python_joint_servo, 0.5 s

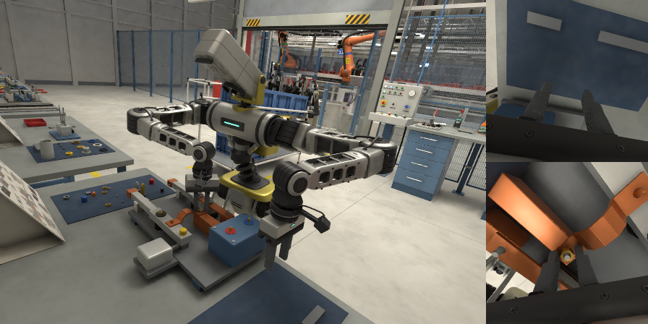R joints 87 6 -101 112 -96 81 -128, 288 42 102, -1 0 -100, 81 -59 0, 23. L joints 118 79 -122 105 -86 85 -71, 389 413 167, 0 0 -100, 100 -9 0, 45. Torso joints 426. Base. Camera 865 646 588, -75 -57 -34, -63 77 10
right.servo_j([1.527, 0.113, -1.760, 1.948, -1.678, 1.405, -2.235])
right.gripper.move(0.023)
left.servo_j([2.057, 1.381, -2.121, 1.825, -1.501, 1.482, -1.248])
left.gripper.move(0.045)
torso.move(0.426)
base.move(0.000, 0.000, 0.000)

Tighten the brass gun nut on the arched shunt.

right.servo_j([1.519, 0.115, -1.753, 1.949, -1.686, 1.414, -2.049])
right.gripper.move(0.000)
